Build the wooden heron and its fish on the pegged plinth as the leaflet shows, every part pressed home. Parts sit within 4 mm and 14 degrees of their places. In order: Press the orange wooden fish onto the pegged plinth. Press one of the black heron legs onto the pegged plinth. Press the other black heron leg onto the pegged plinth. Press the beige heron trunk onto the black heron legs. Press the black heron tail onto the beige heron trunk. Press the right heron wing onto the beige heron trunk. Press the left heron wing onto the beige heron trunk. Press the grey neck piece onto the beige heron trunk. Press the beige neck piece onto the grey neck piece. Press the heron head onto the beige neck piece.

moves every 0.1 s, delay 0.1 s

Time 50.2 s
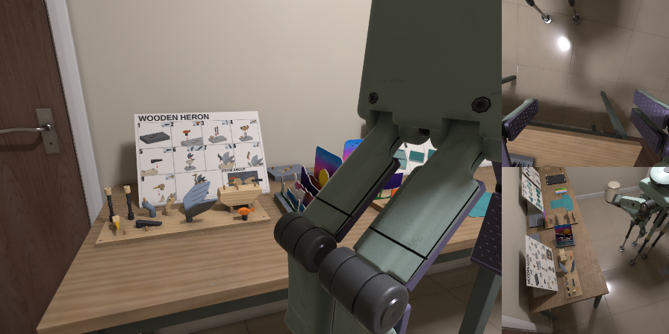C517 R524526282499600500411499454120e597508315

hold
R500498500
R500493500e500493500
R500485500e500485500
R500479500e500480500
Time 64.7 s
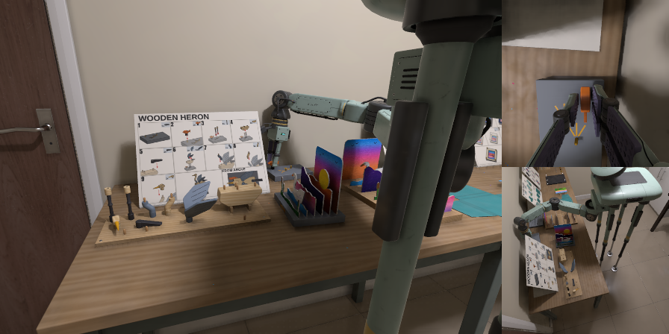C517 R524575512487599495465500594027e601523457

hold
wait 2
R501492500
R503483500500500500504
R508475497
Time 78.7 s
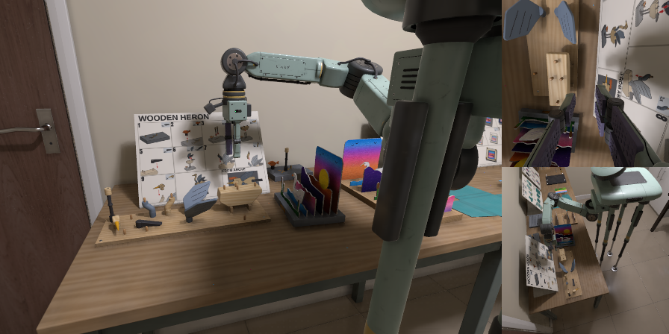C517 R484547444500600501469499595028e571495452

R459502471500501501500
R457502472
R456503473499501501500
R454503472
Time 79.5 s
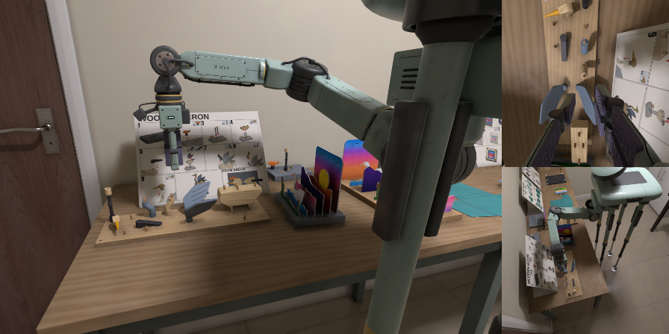C517 R445549421500600500470500596028e530498438

R452506483
R452506484
R455506486
R458506489
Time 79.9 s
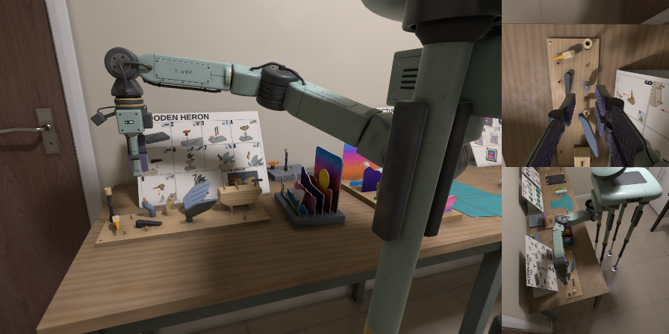C517 R424551414500600499471501596028e510504421

R466507493
R475509496
R486510498
R495509500
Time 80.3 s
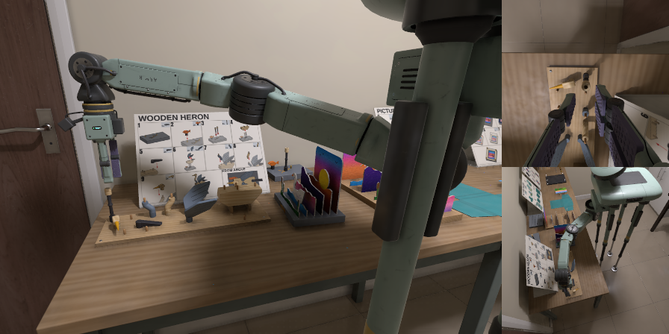C517 R411555411500600499471501596028e499509405

R499506502
R500502501500500500500
hold
R499500500
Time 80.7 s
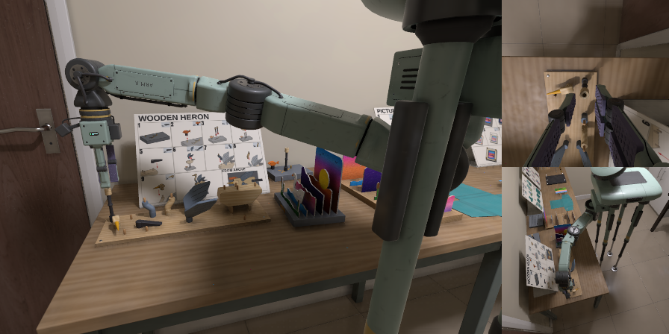C517 R410557411500600500471500596028e499510405

hold
hold
R500505500
R500511499500501500500
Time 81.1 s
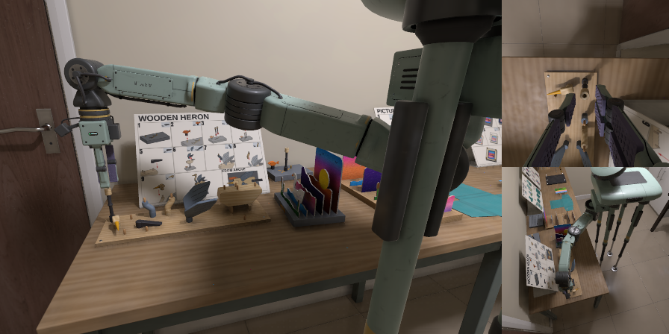C517 R410557411500600500471500596029e499510405

R500515499
R500515500
R500512500
R500509500
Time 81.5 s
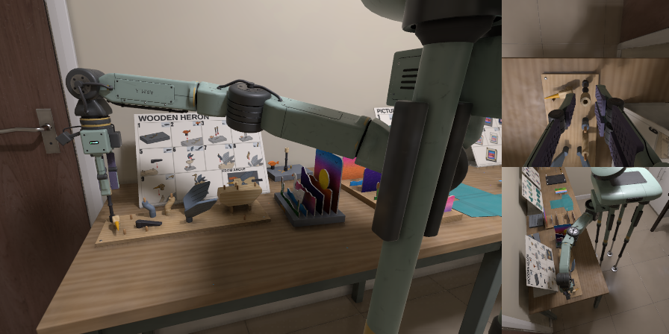C517 R410563411500600500472500596028e500513407

hold
hold
hold
R500500500500500500478
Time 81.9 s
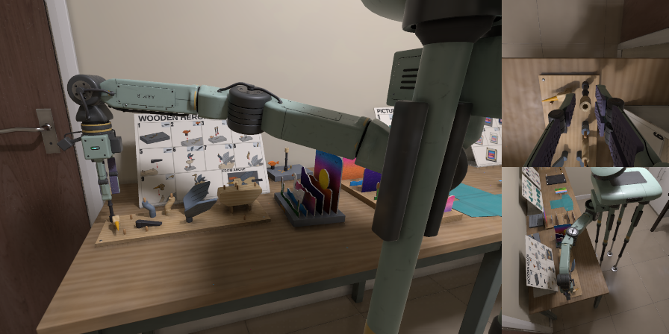C517 R410565410500600500472500596028e500513408

hold
hold
hold
hold
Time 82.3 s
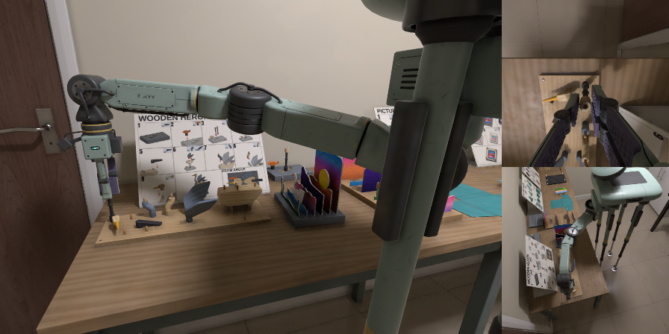C517 R410565411500600500472500596013e500513408

hold
hold
hold
hold
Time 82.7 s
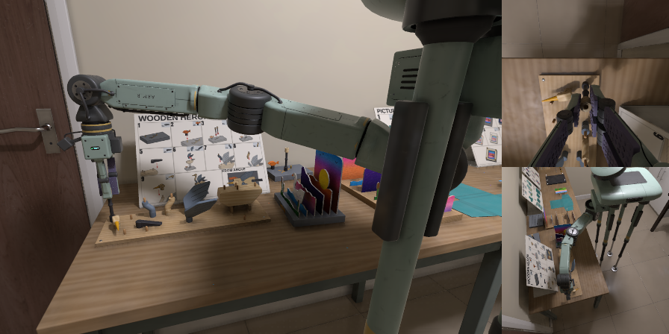C517 R410565410500600500472500596012e500513408

hold
R500492500
R501483500
R504476501
R509472504
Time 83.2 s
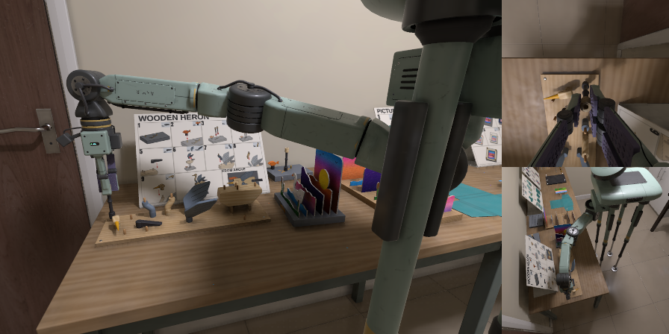C517 R410560410500600500472500596012e500510407

R520471511
R531473517
R538476522
R542478523
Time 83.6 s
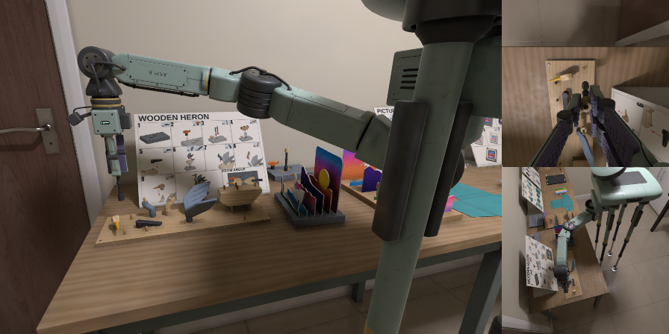C517 R420548416499600501472499596012e512502422

R544481523499499499500
R546482523
R546484524
R546486524
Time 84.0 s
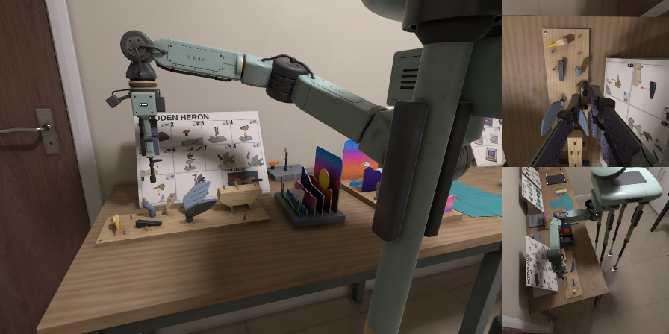C517 R440539425499600500471499596012e531495437

R547487524499499499500
R548487524
R549488524
R548490523500499499500
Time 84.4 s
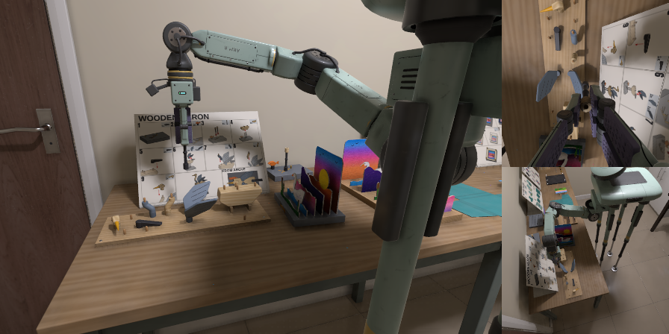C517 R461534435499600500470500595012e552491446

R547491524
R546490525
R547490525
R546492524499499499500
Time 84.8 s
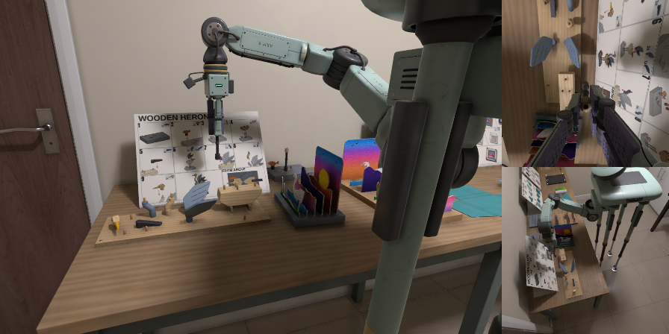C517 R482529445499600500470499595012e573489449

R545493525
R546493527500499499500
R545493528
R544495528500499499500
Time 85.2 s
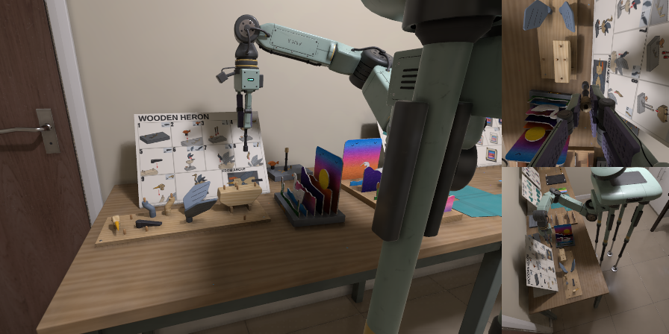C517 R502526455499600500468500595012e591490449

R543496530
R543496533
R542499534
R541503536500499500500
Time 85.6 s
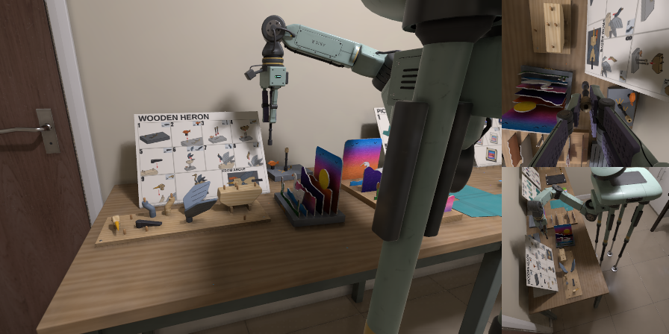C517 R522524468500600500468500595012e606494448

R537506538
R534509541
R528512544
R523516545501499499500
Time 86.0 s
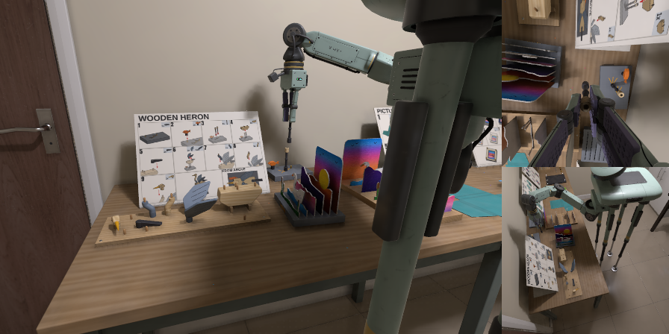C517 R538527485499600499467500594012e613499447

R515521544e498500501
R509526544e493500503
R501531541e487510508
R496537537e484518511
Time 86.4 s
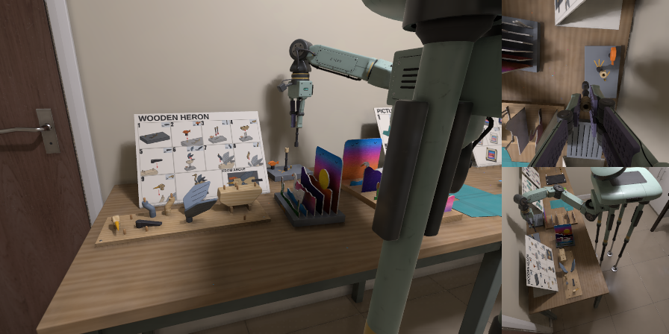C517 R545537504500600499466501594012e610502449

R494537527e488518510
R494533517
R496527508
R497519503
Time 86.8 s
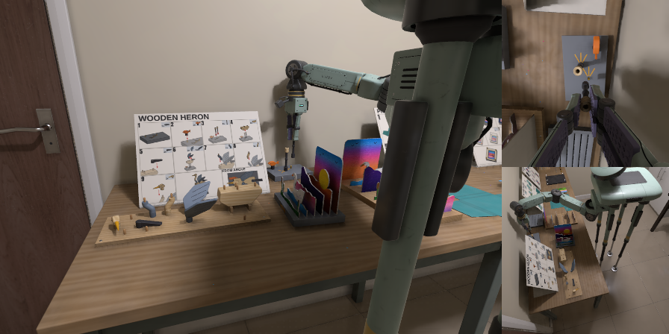C517 R543552514500600500466501594012e607509453

R499509501
hold
hold
R498503500
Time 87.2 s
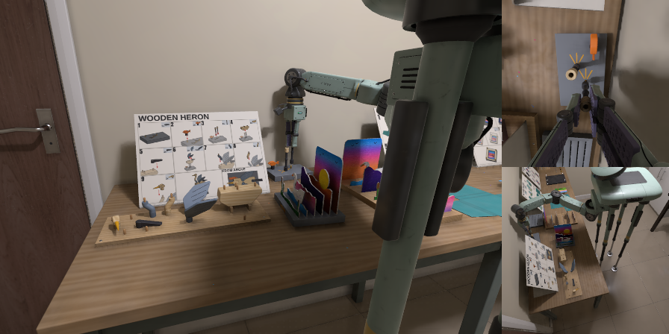C517 R543555514500600500466500594012e607510453

R498506499
R498508499
R500509500
R500509500
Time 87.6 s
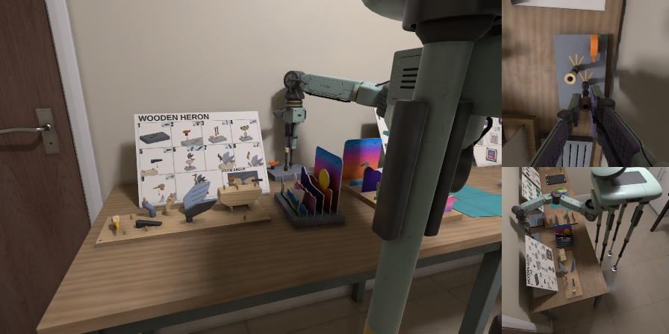C517 R542558514500600500466500594012e607511453

R500511500
R500508500
R500506500
R500503499
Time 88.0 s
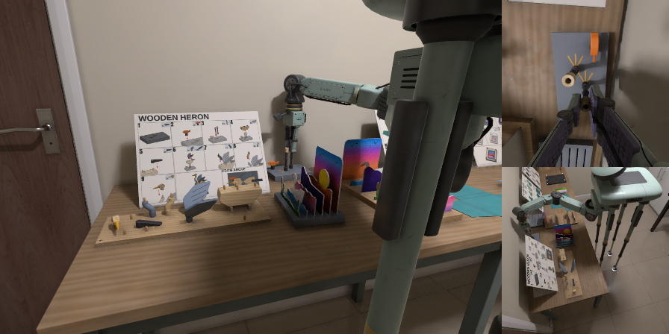C517 R543561514500600501466499594012e608513453

R500500499499499500500
R500499499
hold
hold
R499500500500500500516
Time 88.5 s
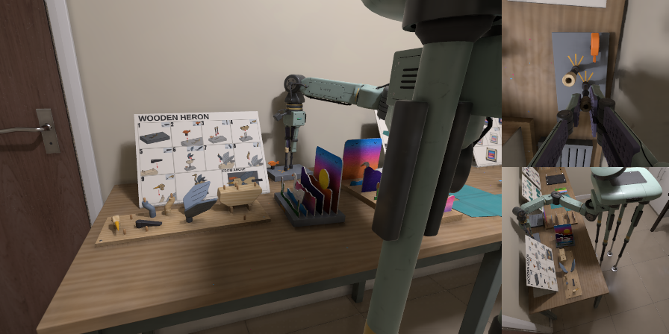C517 R543561514500600500465500594012e608513453

R499501500
hold
hold
hold
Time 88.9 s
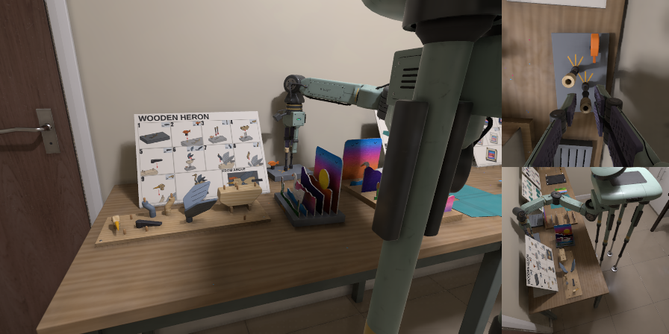C517 R542561514500600500465500594028e608513453

hold
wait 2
R500492500
R500483500500500500533
R498475494
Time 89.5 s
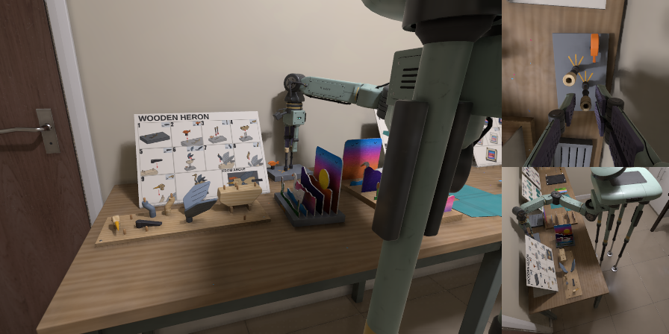C517 R542557514500600500465500594029e607511453

R496472486
R491473474
R485476463499501500500
R480481457
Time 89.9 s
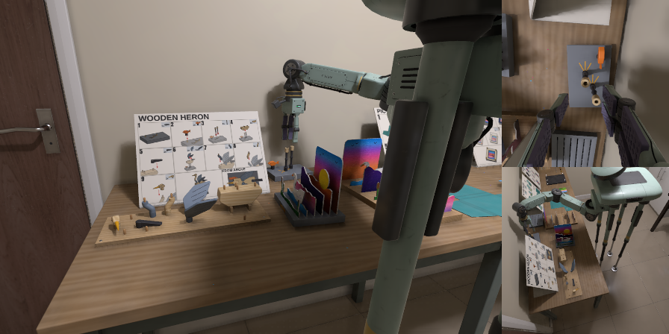C517 R538546504500600500466500594057e609505451

R476484456500501500500
R472488455500502500500
R471492457
R471495458499501500500
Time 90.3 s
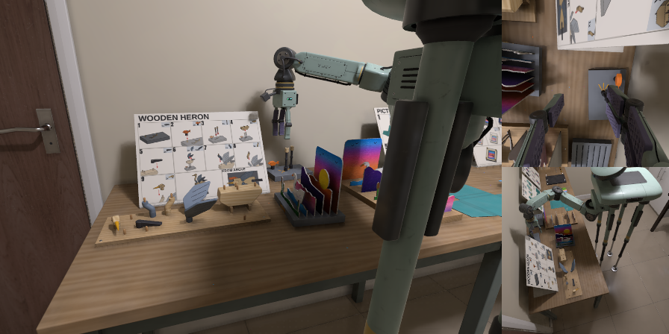C517 R526541485500600501468499595061e607500450

R470497458499501500500
R468499456499501500500
R470503458499501500500
R470508458499502500500
